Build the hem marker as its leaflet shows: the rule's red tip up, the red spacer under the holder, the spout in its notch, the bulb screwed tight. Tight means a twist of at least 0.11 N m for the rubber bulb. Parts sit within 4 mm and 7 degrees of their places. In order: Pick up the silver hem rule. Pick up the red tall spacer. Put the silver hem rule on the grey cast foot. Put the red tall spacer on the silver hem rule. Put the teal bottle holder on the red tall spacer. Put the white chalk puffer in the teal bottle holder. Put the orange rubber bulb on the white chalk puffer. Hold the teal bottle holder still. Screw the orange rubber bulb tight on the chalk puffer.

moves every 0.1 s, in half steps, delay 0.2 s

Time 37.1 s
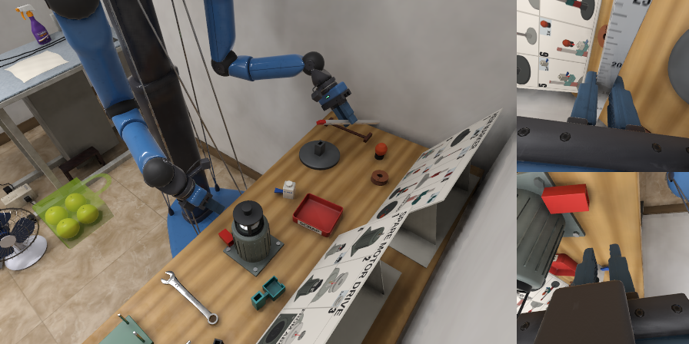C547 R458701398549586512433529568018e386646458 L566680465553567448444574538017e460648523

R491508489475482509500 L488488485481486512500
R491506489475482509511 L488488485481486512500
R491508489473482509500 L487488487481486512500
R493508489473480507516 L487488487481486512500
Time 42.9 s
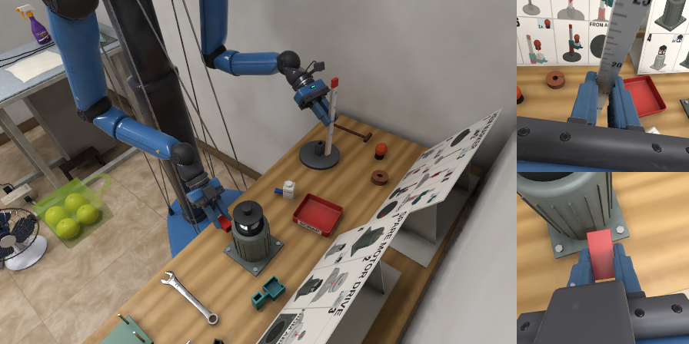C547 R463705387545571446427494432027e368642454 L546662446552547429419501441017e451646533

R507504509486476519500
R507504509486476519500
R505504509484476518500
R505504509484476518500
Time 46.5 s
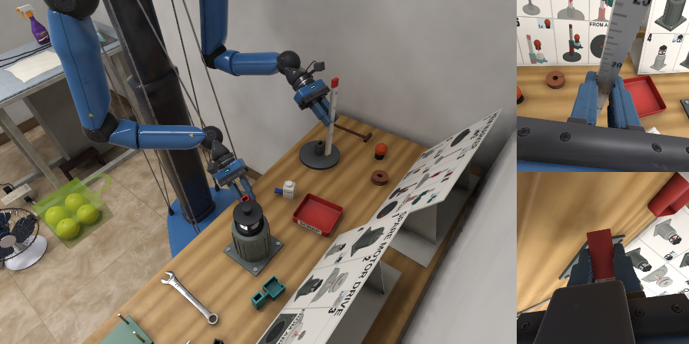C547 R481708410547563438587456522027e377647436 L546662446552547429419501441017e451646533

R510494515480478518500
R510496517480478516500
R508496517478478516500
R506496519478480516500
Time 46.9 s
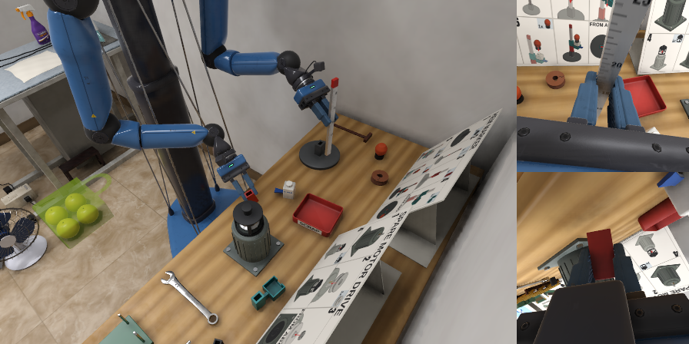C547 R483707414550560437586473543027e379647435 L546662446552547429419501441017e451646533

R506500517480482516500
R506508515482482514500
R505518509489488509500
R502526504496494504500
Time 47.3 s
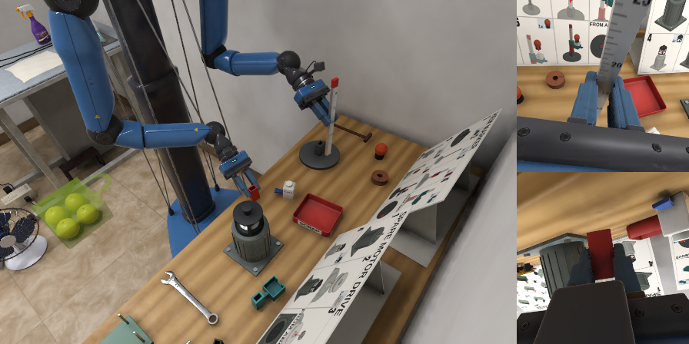C547 R484707417552556436580492559027e381647434 L546662446552547429419501441017e451646533

R500518502498498502500
hold
hold
R500502500
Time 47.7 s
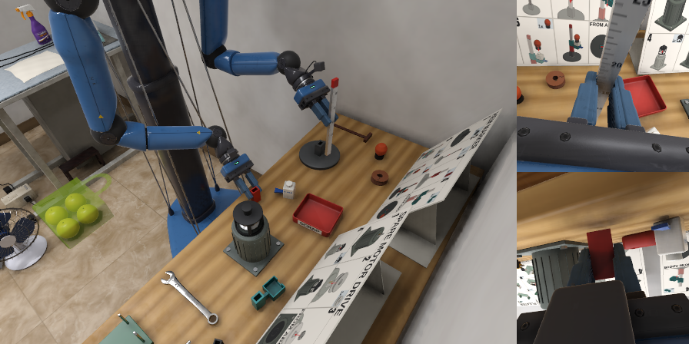C547 R485711419554555436577500564027e383648434 L546662446552547429419501441017e451646533

R500506500
R500508500
R500506500
hold
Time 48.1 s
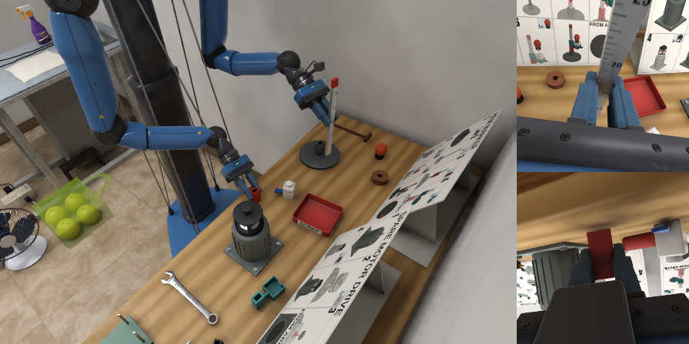C547 R485712418554555436577500564027e384648434 L546662446552547429419501441017e451646533

hold
hold
R500500500500500500519
hold
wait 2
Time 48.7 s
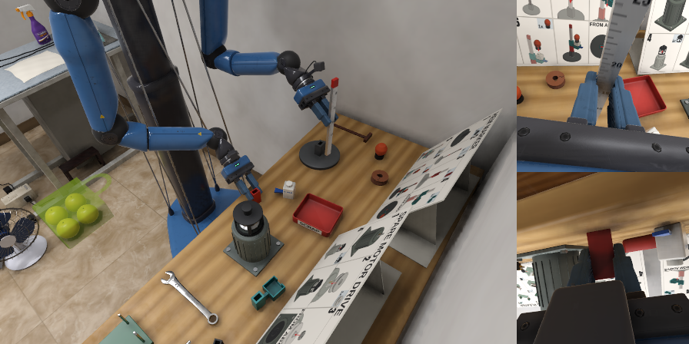C547 R485713418554555436577500564027e384648434 L546662446552547429419501441017e451646533

hold
hold
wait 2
R494482503
R489462507
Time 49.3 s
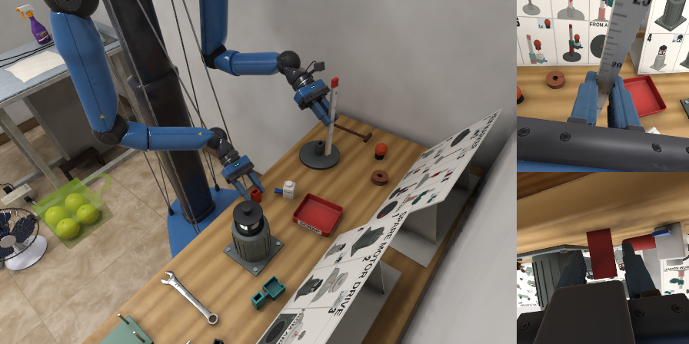C547 R485713418554555436577500564046e384648434 L546662446552547429419501441017e451646533

R487446509502502500500
R485440506506506503500
R482460498514514503500
R479488488519520506500
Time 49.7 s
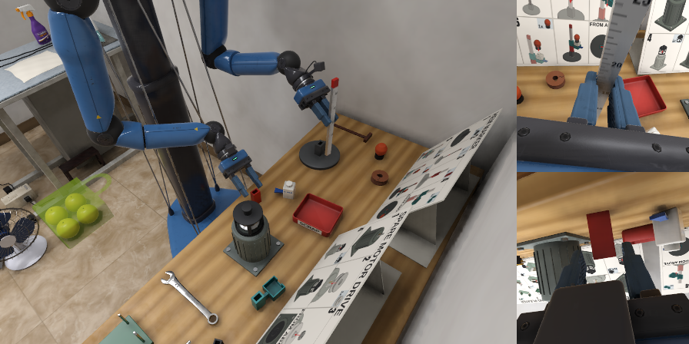C547 R483706420553555436577499564046e381647433 L546662446552547429419501441017e451646533

R479500486523522507500
R479502488525522507500
R479504490525522507500
R481506494524522505500
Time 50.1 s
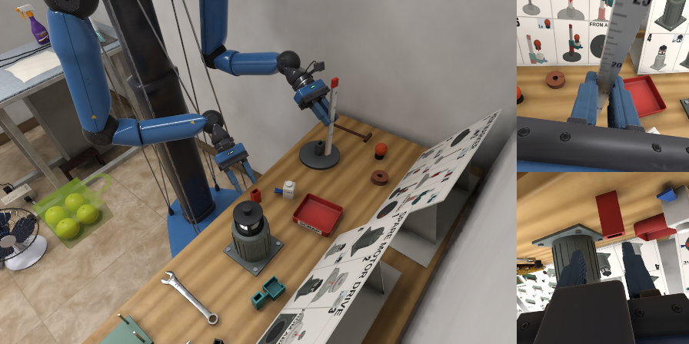C547 R479701418542566438585494552046e378647433 L546662446552547429419501441017e451646533

R480504496524522505500
R480502496526524505500
R484504498526524503500
R486504502526522503500
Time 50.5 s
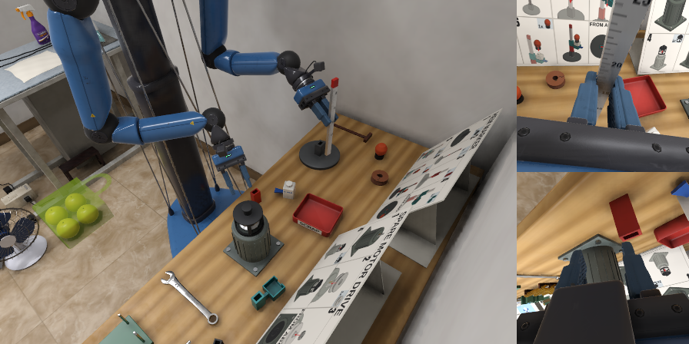C547 R474702417528581448594489533046e379647436 L546662446552547429419501441017e451646533

R485504504526522503500
R485504504526522503500
R489502507526522501500
R493500507526522501500
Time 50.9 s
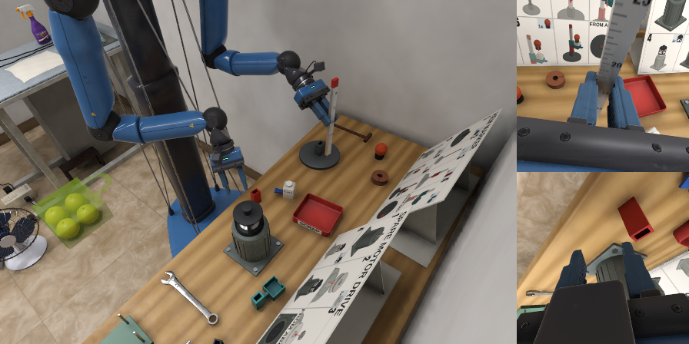C547 R471703417520589459598486516046e380647438 L546662446552547429419501441017e451646533

R495500508526520501500
R497500510526520499500
R499500510528522497500
R501500512528522497497
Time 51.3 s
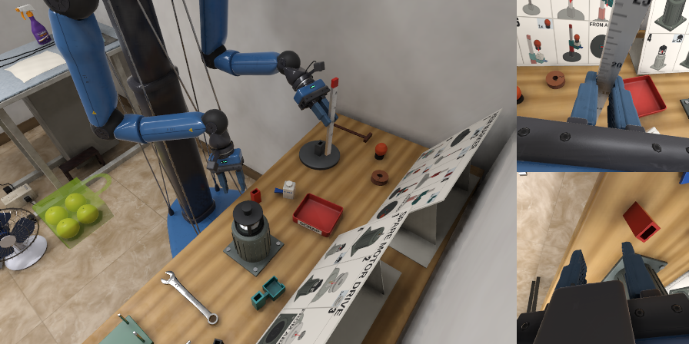C547 R469703419514596476599485497046e381647440 L546662446552547429419501441017e451646533

R501500512526520497500
R505500513526520497497
R507500511527520495497
R509500507527520495500
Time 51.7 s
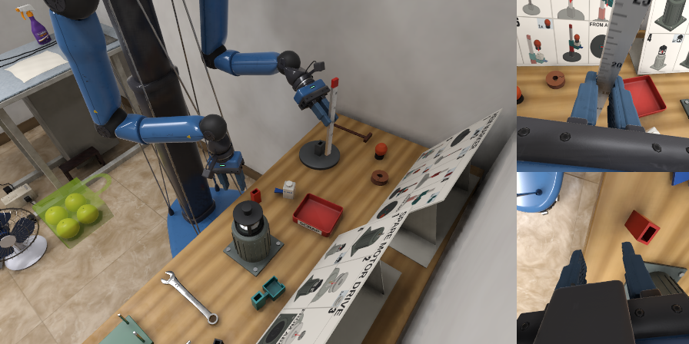C547 R470703422514599497596485475043e384648442 L546662446552547429419501441017e451646533

R512500505527520493500
R515498506527520493500
R516498504527520493500
R516498502527520491500
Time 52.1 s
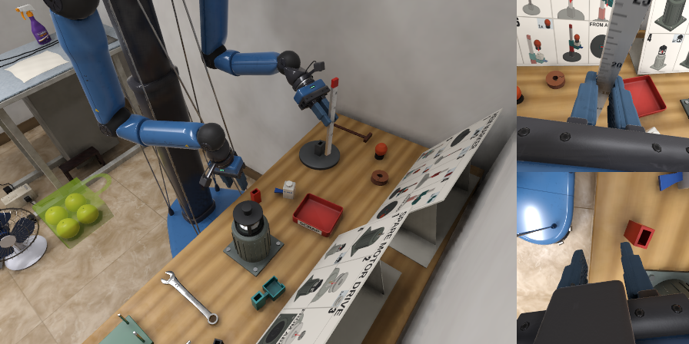C547 R472703423519597513590487459043e385648443 L546662446552547429419501441017e451646533

R518498500525520489500
R520496498525518489500
R521494496526518487500
R521494492526518487500
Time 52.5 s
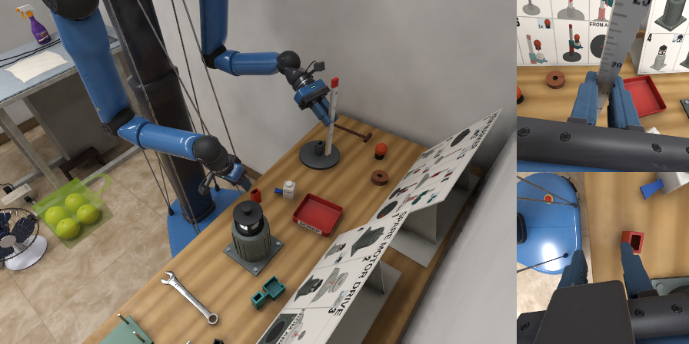C547 R476703423529591528582491443043e388648444 L546662446552547429419501441017e451646533

R521496490526518487500
R523496488524518484500
R520498484522518484500
R516504482520516486500
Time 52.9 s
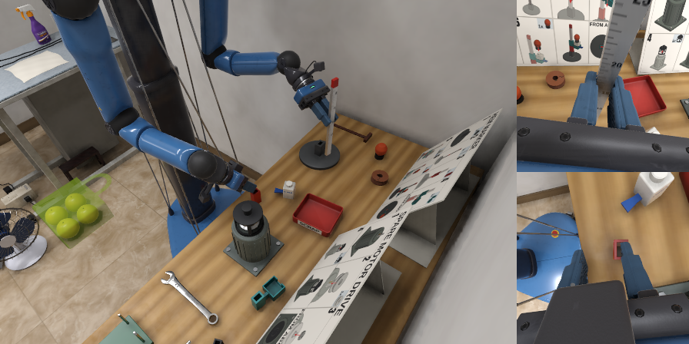C547 R481702422543581541573496431043e390649444 L546662446552547429419501441017e451646533

R511516489515510492500
R508522497507504495500
R504514500502502498500
hold
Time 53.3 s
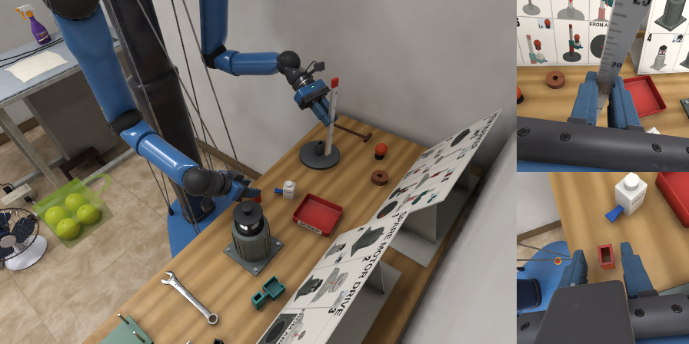C547 R484703418556569546564500423043e393649443 L546662446552547429419501441017e451646533

hold
hold
hold
R504512504500500500497
R509524507500500500495
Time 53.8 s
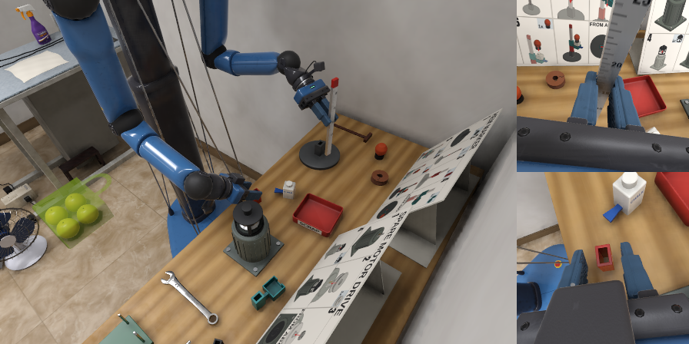C547 R485705418557568547563500423043e393649443 L546662446552547429419501441017e451646533

R511528509
R507526509500502500500
R504516504
hold
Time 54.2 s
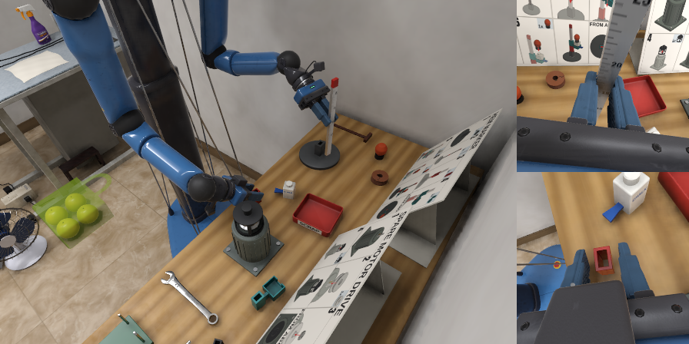C547 R487709420556568547564500423038e394649442 L546662446552547429419501441017e451646533

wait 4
R500498500500500500462
hold
hold
hold
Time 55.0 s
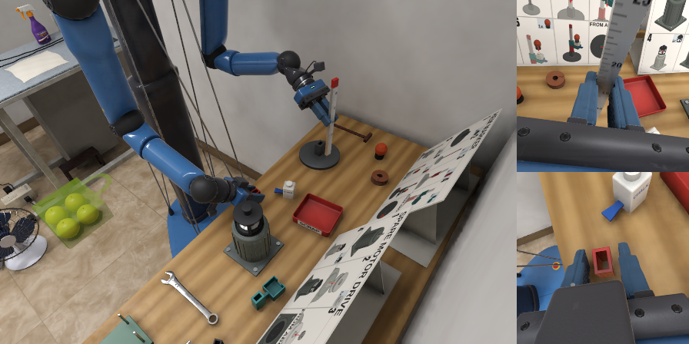C547 R487711420557568546563500422038e394649442 L546662446552547429419501441017e451646533

hold
hold
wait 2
R498484500
R500464502
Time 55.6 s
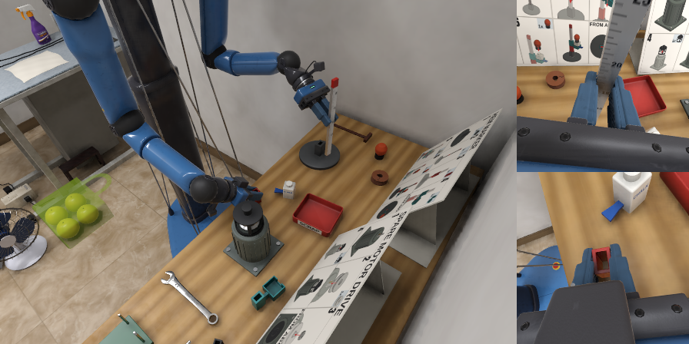C547 R487711420557568546563500422020e394649442 L546662446552547429419501441017e451646533

R508444503498504502500
R517432506498508502500
R533436508498512504500
R549450507497514506500
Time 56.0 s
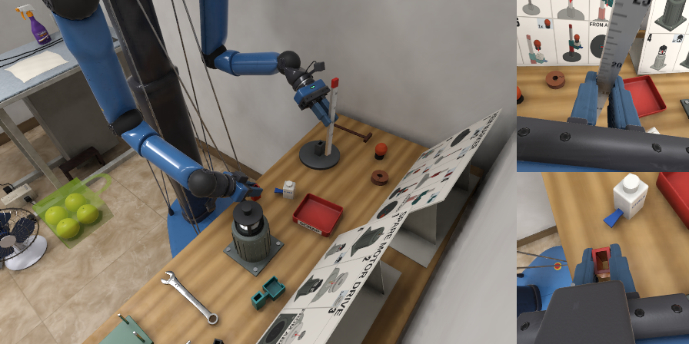C547 R488704421557569545562500421020e393649443 L546662445552547429419501441017e451646533

R563470509497516506500
R573486510497518506500
R577498516495518508500
R578502521495520510500
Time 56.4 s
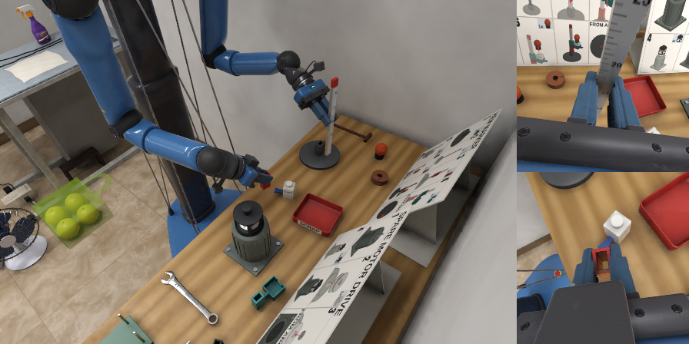C547 R498693422558572537553501415020e395649441 L546662446552547429419501441017e451646533

R576502518495520508500
R575500516495518508500
R575500514497518508500
R575500512497518508500
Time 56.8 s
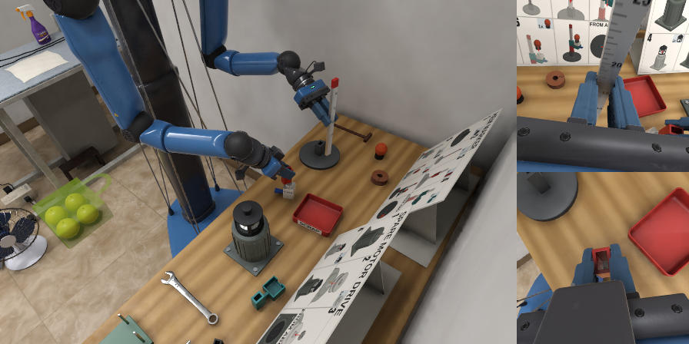C547 R516693426558577526540501408020e405649436 L546662446552547429419501441017e451646533

R561500509495516506500
R544500507497512506500
R520500504
R504498502
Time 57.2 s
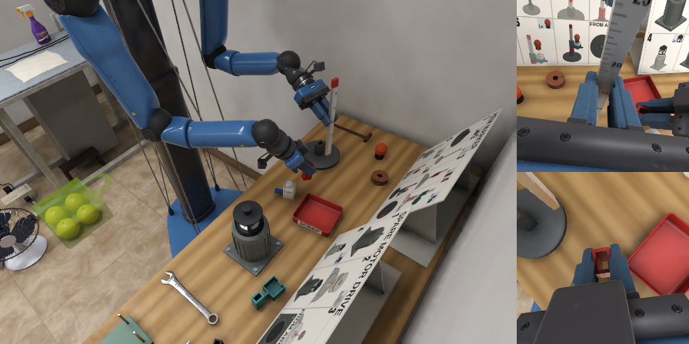C547 R532694428556581516527500404020e420646434 L547662446552547429419501441017e451646533

hold
hold
hold
hold
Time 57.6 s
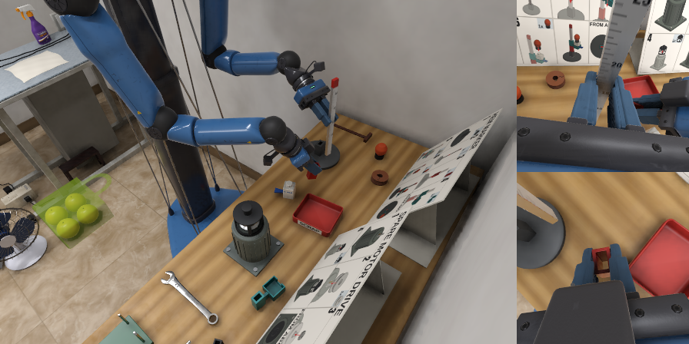C547 R535694429555582514525500403020e423645434 L546662446552547429419501441017e451646533

B500498505
B499493518
B498486535
B498480549
